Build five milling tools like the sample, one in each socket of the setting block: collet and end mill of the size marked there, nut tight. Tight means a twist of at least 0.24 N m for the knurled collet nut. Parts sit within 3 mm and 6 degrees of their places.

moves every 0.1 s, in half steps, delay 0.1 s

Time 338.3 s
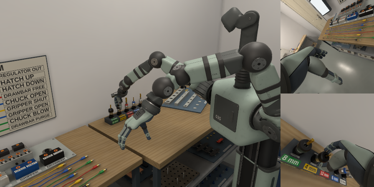C520 R460655616501600500446500584042t513512605i520566605m506567606r492534555e523566563 L495605424501600500593499537081t513510603i518411604m503411605r489410602e587536426

R502498499499392503500
R503496498499392503500
R504496500498392501500
R504498500498392501500t500502500i500499501m500498500
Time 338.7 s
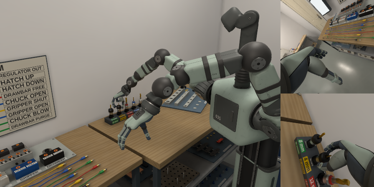C520 R460655616499600500402499522042t513512605i520566605m506567606r492534555e531565576 L495605424501600500593499537081t513510603i518411604m503411605r489410602e587536426

R504500500500402500500t500505500i500495501m500494500
R506502499500416500500t500505500i500495500
R507498501501438502500t500505500i500494500m500495500
R508496502501460502500t500503499i500497499m500498499
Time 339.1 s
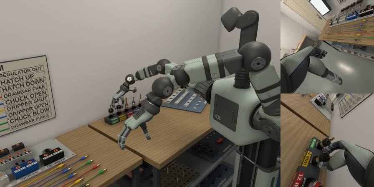C520 R460655615500600500410500457033t513515605i520561606m506561606r492534555e534582590 L495605424501600500593499538081t513510603i518411604m503411605r489410602e587536426

R507496501500490500500t501513497i499493498m500495498r500500499
R505496497500518500500t501518495i499492497m499493497r500500497
R502496495500544500500t501519495i499490498m499491497
R503496498500566500500t501519495r500500498e484410456
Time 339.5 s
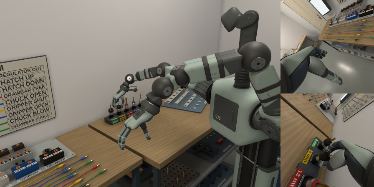C520 R461655616499600500410500456027t513519604i520558605m505559605r492534553e535587592 L495605424501600500593499537081t513510603i518411604m503411605r489410602e587536426

R503494501500586500500t502520495i498490498m500491497r500500498
R504494503502600499500t503519495i498491498r500500498
R504496503502604499500t503515496i499493498m500493498r500500498
R503496501502606499500t502511497i499495498m500495498r500500498
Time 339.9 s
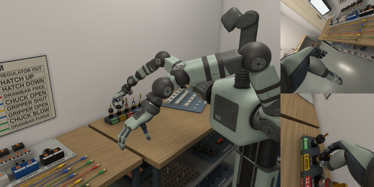C520 R460655616500600500402500518027t512519604i520558605m505559605r492534551e532569580 L495605424501600500593499538081t513510603i518411604m503411605r489410602e587536426

R503496501502606499500t502508498i499496499m500497499r500500498
R503496501502608499500t502507499r500501498
R504496500501608497500t502509498m500495498
R504496500501606497500t501512497i499494498m500494498
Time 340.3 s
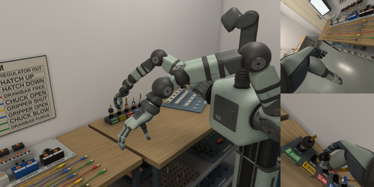C520 R460655616500600500449500586028t513519604i520558605m505560605r492534548e523565563 L495605424501600500593499537081t513510603i518411604m503411605r489410602e587536426

R505496502502608499500r499501499
R505496502503606498500t501515497i499491499m500491498
R505496502502592499500t502517496i499491498m499490497r500501499
R506496499503576501500t502514497i499492499m499492498
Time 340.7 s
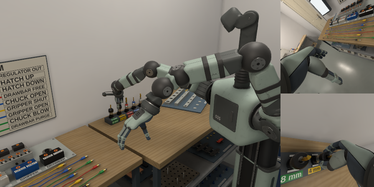C520 R460655616501600500520500598026t512519604i520557605m505559605r491536547e514583556 L495605424501600500593499537081t513510603i518411604m503411605r489410602e587536426

R507498496500548500500t501506499i500498499m500497499
R507498496500524500500t500500499i500501500m501501500r500499501
Rt500499500i500501500m501501500
Ri500502500m500501500
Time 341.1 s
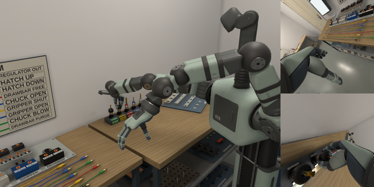C520 R460655616500600500542500591029t513517604i520558605m506560605r492535547e512593556 L495605424501600500593499537081t513510603i518411604m503411605r489410602e587536426

Rt500499500m500502500
R503496498t500498500i500503500m500503500
Rt500496500i500505500m500505500r500500502
R504498500500500500500i500505500r500499504
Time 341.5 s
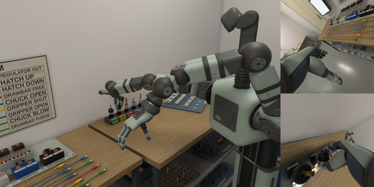C520 R460655616501600500541500591034t513515604i520561605m506563605r492535548e512594556 L495605424501600500593499537081t513510603i518411604m503411605r489410602e587536426

Rr500499505
Ri500502500r500499505
R505496497500498500500
R503496498500476500500r500500502
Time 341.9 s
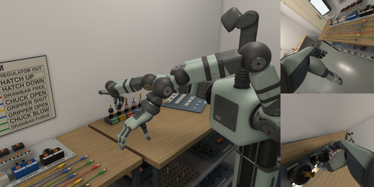C520 R460655616501600500541499591041t513512604i520566605m506566605r492533554e512594556 L495605424501600500593499537081t513510603i518411604m503411605r489410602e587536426

R503496498500450500500
R503496498500424500500
R505496497499406503500r500500501e540390526
R503496496499398503500
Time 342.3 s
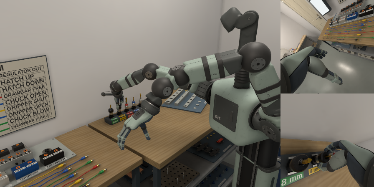C520 R460655616501600500502500600041t513512604i520566605m506566605r492534555e515580557 L495605424501600500593499537081t513510603i518411604m503411605r489410602e587536426

R503498498499394503500
R502500499498392501500
R502500499498392501500
R504498500499392503500
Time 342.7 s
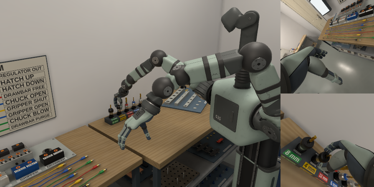C520 R460655616501600500432500574041t513512604i520566605m506566605r492534556e525564566 L495605424501600500593499537081t513510603i518411604m503411605r489410602e587536426

R504496500499392503500
R504496500499390503500
R503498498498390501500t500501500i500499500m500499500
R504500500500402500500t500505500i500495500m500495500
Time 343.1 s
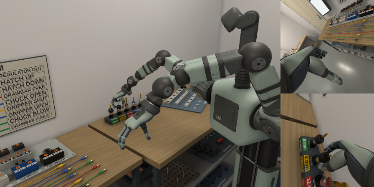C520 R460655615499600500400499505041t513512604i520566605m506566605r492534556e532567580 L495605424501600500593499537081t513510603i518411604m503411605r489410602e587536426

R504500500500414500500
R507498501500434500500t500504500i500495500m500495500
R509496504501456502500i500499500m500499500
R507496501501488502500t500513498i499495499m499495498r500500498
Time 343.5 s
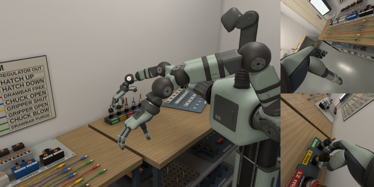C520 R460655616500600500413500451032t513516604i520560605m506560605r492534556e535586592 L495605424501600500593499538081t513510603i518411604m503411605r489410602e587536426

R505498497500516500500t502525493i499489497m499490496
R503496494499542498500t503531488i498485496m499485494r500500497
R503496496500564500500t503527490i499488496m500487495
R502494499500584500500t503526491i499487497m500485495r500500498e484404443
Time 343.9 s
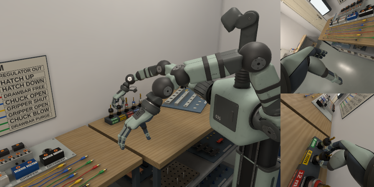C520 R461656616500600500406500465026t513521604i520558605m505560604r492534553e535584590 L495605424501600500593499537081t513510603i518411604m503411605r489410602e587536426

R503494501502598499500t502522493i499489497m500488496r500500498
R503496501502606499500t502518495i498491498m499490497r500500498
R503496501502608499500t502512497i499494499m499493498r500500498
R503496501502608499500t502508498i499496499m500495499r500500498
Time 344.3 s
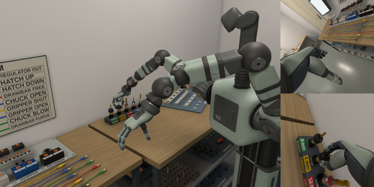C520 R460655616500600500406500534026t512520604i520558605m505560605r492534551e531566577 L495605424501600500593499538081t513510603i518411604m503411605r489410602e587536426

R503496501503606498500t501506499i499497499m500496499r500501498
R503496501503606498500t501504499i499498499m500497499
R503496501502608499500t501506499m500496499r500501499
R504496500502610499500t501510498i500496499m500494498r500501499
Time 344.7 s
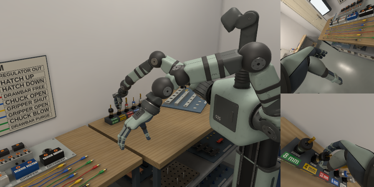C520 R460655616501600501455500589028t513518604i520559605m505560605r492535548e524565564 L495605424501600500593499537081t513510603i518411604m503411605r489410602e587536426

R504496500502608499500t501515497i499494499m500492498
R504496500502594499500t502517496i499493499m500491498r500501499
R506496499501576502500t501514497i499494499m500493498
R506496499501548502500t501505499i500498499m500497499
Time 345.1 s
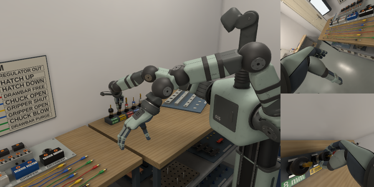C520 R460655616501600500525500597027t513519604i520558605m505559605r492536547e514583556 L495605424501600500593499537081t513510603i518411604m503411605r489410602e587536426

R505496497500526500500t500499500i500501500m500500499r500499501
Rm500501500
Rt500499500i500501500m500501500
Ri500501500m500501500
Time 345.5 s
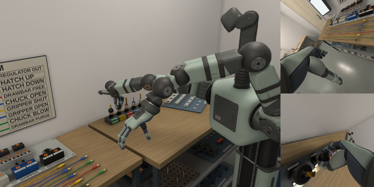C520 R460655616501600500542500591031t512517604i520559605m506561605r492535548e512594556 L495605424501600500593499537081t513510603i518411604m503411605r489410602e587536426

Rt500498500i500503500m500502500
R506498499t500495500i500506500m500505500r500500501
Rt500496500r500499504
Rr500499505
R504498500500494500500r500499505
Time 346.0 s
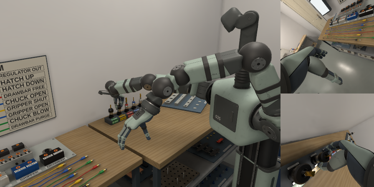C520 R460655616501600500541500591039t512513604i520565605m506565605r492534550e512594556 L495605424501600500593499537081t513510603i518411604m503411605r489410602e587536426

R504496500500470500500
R503496498500442500500r500500502
R504494495500416500500
R505496497501402502500
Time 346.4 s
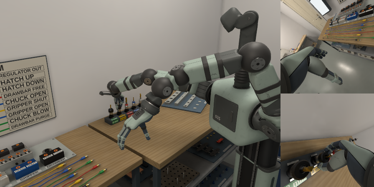C520 R460655616501600500522500598041t512512604i520566605m506566605r492534555e514584556 L495605424501600500593499537081t513510603i518411604m503411605r489410602e587536426

R503498498499394503500e549416542
R502500499498394501500
R502500499498394501500
R502498499499392503500
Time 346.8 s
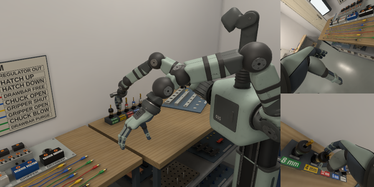C520 R460655616501600501451500587041t512512604i520566605m506566605r492534555e524566564 L495605424501600500593499537081t513510603i518411604m503411605r489410602e587536426

R504498500499392503500
R504496500499392503500
R504498500498390501500
R504498500498394501500t500502500i500498500m500498500
